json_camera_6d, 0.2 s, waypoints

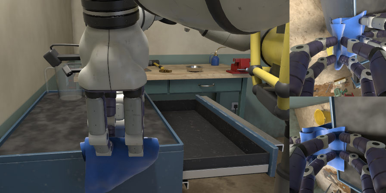R -92 93 649, 8 93 -36, -8 37 93, 8, tips 30 -17 234, 29 16 234, -29 17 234, -29 -17 234. L -44 87 526, 2 85 52, 2 -52 85, 3, tips 30 17 233, 29 -12 231, -29 -14 232, -29 15 233. Camera 1242, 0 -97 -24
{"right": {"position": [-0.092, 0.093, 0.649], "rotation": [-0.994, 0.044, -0.098, -0.075, 0.369, 0.926], "gripper": 0.008, "thumb": [0.030, -0.017, 0.234], "index": [0.029, 0.016, 0.234], "middle": [-0.029, 0.017, 0.234], "ring": [-0.029, -0.017, 0.234]}, "left": {"position": [-0.044, 0.087, 0.526], "rotation": [-1.000, 0.010, 0.026, 0.017, -0.524, 0.851], "gripper": 0.003, "thumb": [0.030, 0.017, 0.233], "index": [0.029, -0.012, 0.231], "middle": [-0.029, -0.014, 0.232], "ring": [-0.029, 0.015, 0.233]}}

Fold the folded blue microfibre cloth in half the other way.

{"right": {"position": [-0.096, 0.090, 0.671], "rotation": [-0.994, 0.045, -0.097, -0.075, 0.353, 0.933], "gripper": 0.014, "thumb": [0.030, -0.017, 0.234], "index": [0.029, 0.022, 0.236], "middle": [-0.029, 0.019, 0.235], "ring": [-0.029, -0.017, 0.235]}, "left": {"position": [-0.047, 0.091, 0.547], "rotation": [-0.999, 0.010, -0.045, -0.044, -0.524, 0.850], "gripper": 0.000, "thumb": [0.030, -0.009, 0.220], "index": [0.029, 0.021, 0.214], "middle": [-0.029, 0.021, 0.213], "ring": [-0.029, -0.023, 0.213]}}
